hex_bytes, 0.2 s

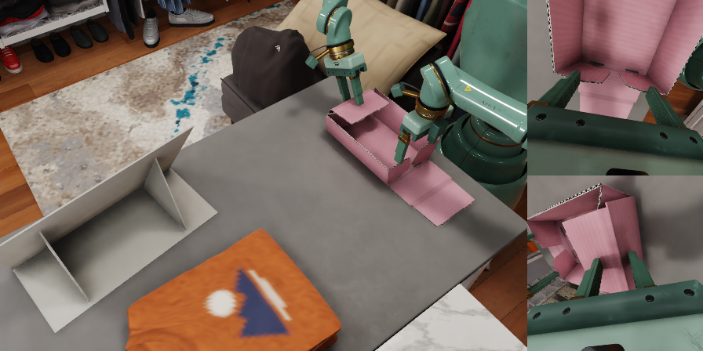R 232 846 934, 29 85 -44, -48 53 70, 41. L 360 836 753, 0 100 -1, 82 0 57, 101. Base. Camera 925, 0 78 62, 100 0 0

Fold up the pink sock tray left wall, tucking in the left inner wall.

800800800800800800A637FA7FA80A7FA8027F21BD800800800
